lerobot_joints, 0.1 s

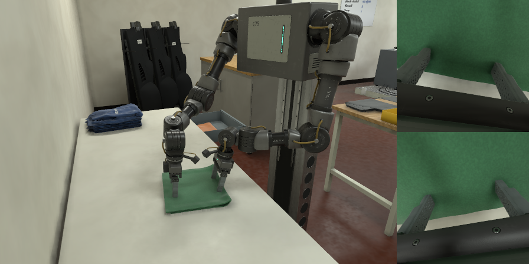R joints 34 -4 -31 48 -40 -73 -87, 553 -71 822, 6 -3 -100, 43 90 0, 96. L joints 8 3 -46 89 -14 -79 35, 391 5 823, 22 -11 -97, -43 -90 0, 96. Torso joints 934. Base. Camera 1022 795 1446, -53 -77 -36, -82 57 -2
{"right_j1.pos": 34.3, "right_j2.pos": -3.5, "right_j3.pos": -30.6, "right_j4.pos": 47.8, "right_j5.pos": -40.3, "right_j6.pos": -73.1, "right_j7.pos": -87.0, "right_grip.pos": 87, "left_j1.pos": 7.6, "left_j2.pos": 3.0, "left_j3.pos": -45.8, "left_j4.pos": 89.1, "left_j5.pos": -13.9, "left_j6.pos": -78.8, "left_j7.pos": 34.8, "left_grip.pos": 87, "t1.pos": 934.3, "forward.pos": 0.0, "left.pos": 0.0, "turn_left.pos": 0.0}

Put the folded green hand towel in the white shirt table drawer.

{"right_j1.pos": 34.9, "right_j2.pos": -3.7, "right_j3.pos": -31.7, "right_j4.pos": 45.7, "right_j5.pos": -39.0, "right_j6.pos": -71.5, "right_j7.pos": -87.7, "right_grip.pos": 87, "left_j1.pos": 7.7, "left_j2.pos": 3.0, "left_j3.pos": -46.0, "left_j4.pos": 88.1, "left_j5.pos": -13.7, "left_j6.pos": -78.0, "left_j7.pos": 34.8, "left_grip.pos": 87, "t1.pos": 934.2, "forward.pos": 0.0, "left.pos": 0.0, "turn_left.pos": 0.0}
